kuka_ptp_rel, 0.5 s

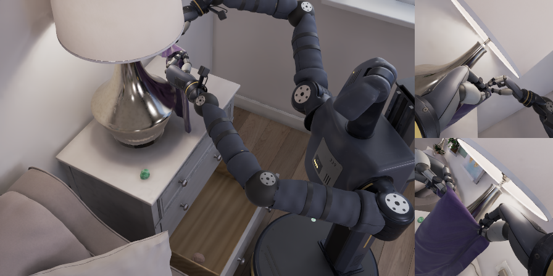R joints 41 117 -29 91 -40 45 147, 460 -558 1102, 45 8 -89, 87 17 46, 0, tips 18 40 125, 25 52 126, 7 49 126, -10 43 55, -22 42 51. L joints 100 -21 -86 61 43 -7 140, 447 -433 1134, -40 -92 -3, -91 40 -8, 0, tips 14 -38 125, 24 -48 125, 7 -48 126, -10 -43 56, -22 -42 51. Torso joints 533. Camera 692 661 2007, -19 -63 -75, -96 28 1

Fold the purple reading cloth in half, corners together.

R: PTP_REL {A1 -0.87, A2 -0.52, A3 1.14, A4 -0.33, A5 -0.13, A6 -0.59, A7 0.33}
L: PTP_REL {A1 1.01, A2 -0.06, A3 -1.10, A4 -1.15, A5 1.27, A6 1.23, A7 0.22}
